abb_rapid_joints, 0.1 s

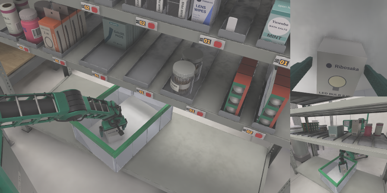R joints 69 114 31 37 8 25 88, 681 -617 41, 34 3 -94, -9 100 0, 128. Camera -316 -474 1356, 66 -23 -71, -31 -95 2
MoveAbsJ [69.3,113.7,30.6,36.5,8.0,25.4,88.5], vmax, fine, tool0;
g_MoveTo 127.5;

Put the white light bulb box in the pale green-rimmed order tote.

MoveAbsJ [70.6,112.7,30.9,38.9,7.4,24.5,88.1], vmax, fine, tool0;
